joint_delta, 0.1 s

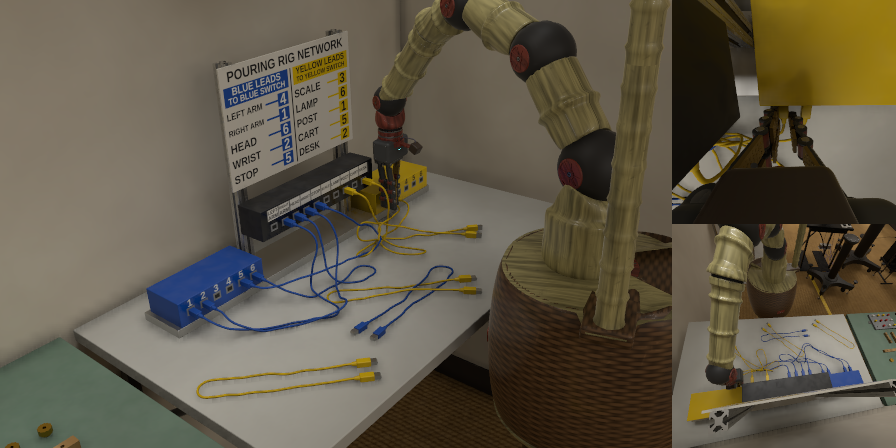R joints 37 42 21 74 0 43 -23, 578 -415 61, 0 0 -100, -24 -97 0, 14. Torso joints 252. Base. Camera -66 1212 864, 40 -80 -44, -90 -42 -6

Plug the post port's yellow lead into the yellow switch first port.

R500502498497500503500515 B500500500
